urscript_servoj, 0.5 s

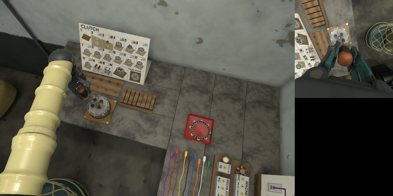R joints 147 18 31 89 -31 -73 -38, 768 -143 277, -3 -1 -100, -93 36 2, 31. Torso joints 480. Base. Camera 543 -581 1071, 37 17 -91, 41 -91 0
servoj([2.5737, 0.3092, 0.5382, 1.5594, -0.5435, -1.2740, -0.6653])
rq_move(185)
set_torso([0.480])
set_base([0.000, 0.000, 0.0000])

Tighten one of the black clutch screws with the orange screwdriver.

servoj([2.4664, 0.4518, 0.7752, 1.5806, -0.7879, -1.3784, -1.6500])
rq_move(255)
set_base([0.000, 0.000, -0.0002])
